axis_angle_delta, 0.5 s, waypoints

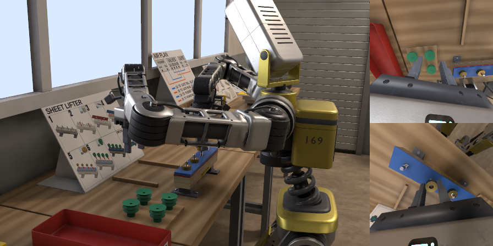R 290 -116 121, -1 0 -100, -64 77 0, 28. L 429 149 180, 0 0 -100, -41 -91 0, 43. Base. Camera -4 1193 526, 25 -94 -24, -96 -27 2

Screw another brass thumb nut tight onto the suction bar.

right position: -0.1 0.0 -1.2; gripper: 1.6
left position: 0.0 0.0 0.0
base: 0.0 0.0 0.0
